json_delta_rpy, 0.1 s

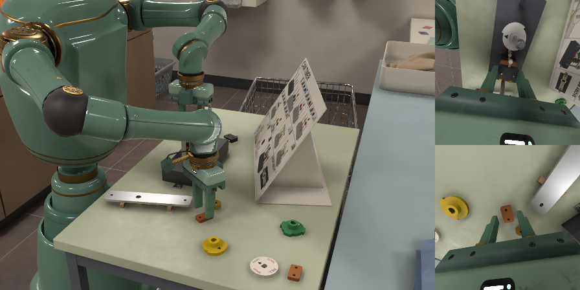R 515 -255 31, 0 0 -100, -77 64 0, 40. L 411 -37 139, 0 0 -100, 100 -6 0, 40. Base. Camera 814 -1149 662, -26 86 -44, 96 29 0

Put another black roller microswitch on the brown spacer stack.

{"left": {"position": {"x": 0.1, "y": 0.7, "z": -2.5}, "grip": 0.25}}
